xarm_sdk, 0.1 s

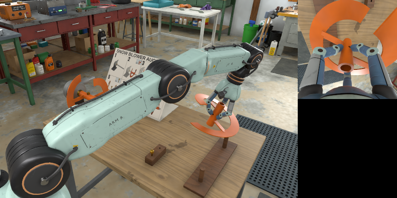R 613 -106 182, -17 23 -96, 41 90 14, 22, tips 0 -20 145, 15 9 144, -17 10 145. Base. Camera -154 -451 694, 64 59 -49, 68 -73 2
arm.set_servo_cartesian([613.3, -106.3, 182.0, 171.6, -14.3, 157.7])
arm.set_gripper_position(132)
arm.move_thumb(0.0, -19.8, 145.1)
arm.move_index(15.2, 8.8, 144.5)
arm.move_middle(-17.2, 9.9, 145.5)
base.move(0.0, 0.0, 0.0)

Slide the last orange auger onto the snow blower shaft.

arm.set_servo_cartesian([592.3, -83.3, 185.6, 168.2, -22.3, 153.8])
arm.set_gripper_position(45)
arm.move_thumb(0.0, 5.3, 130.7)
arm.move_index(-14.4, -7.5, 122.5)
arm.move_middle(15.1, -9.0, 120.5)
base.move(-0.2, 0.2, 0.0)
